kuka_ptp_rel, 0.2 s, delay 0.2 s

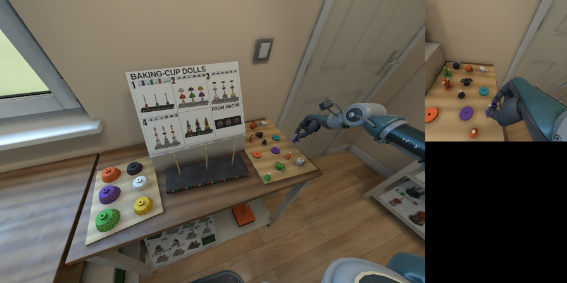R joints 70 95 -72 91 -82 45 -156, 503 -513 873, 15 35 -93, 92 -40 0, 3, tips 15 33 124, 16 57 125, 7 45 64, -10 42 58, -22 41 52. Torso joints 555. Base. Head -14 43. Camera 132 -27 1282, 71 -18 -68, -25 -97 0

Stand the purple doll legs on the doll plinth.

PTP_REL {A1 0.72, A2 -0.05, A3 2.89, A4 6.01, A5 -4.91, A6 3.65, A7 8.66}
GRIP(0.0)
